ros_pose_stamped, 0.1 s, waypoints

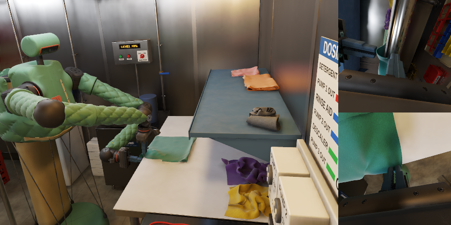R 722 -99 935, -9 0 -100, 1 -100 0, 6. L 692 -105 876, 100 2 -7, -7 0 -100, 0. Base. Camera 1308 -1340 1646, -30 89 -34, 95 30 -8
right_pose: {position: {x: 0.7219, y: -0.0991, z: 0.9349}, orientation: {x: 0.999, y: 0.006, z: -0.046, w: 0.001}}
right_gripper: {position: 0.0061}
left_pose: {position: {x: 0.6916, y: -0.1045, z: 0.8764}, orientation: {x: -0.521, y: 0.513, z: -0.479, w: 0.486}}
left_gripper: {position: 0.0000}
base: {forward: 0.0000, left: 0.0000, turn_left: 0.000}

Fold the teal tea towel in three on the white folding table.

right_pose: {position: {x: 0.7216, y: -0.0992, z: 0.9281}, orientation: {x: 0.999, y: 0.004, z: -0.043, w: -0.004}}
right_gripper: {position: 0.0070}
left_pose: {position: {x: 0.6880, y: -0.1048, z: 0.8792}, orientation: {x: -0.519, y: 0.517, z: -0.479, w: 0.483}}
base: {forward: -0.0009, left: 0.0000, turn_left: 0.000}
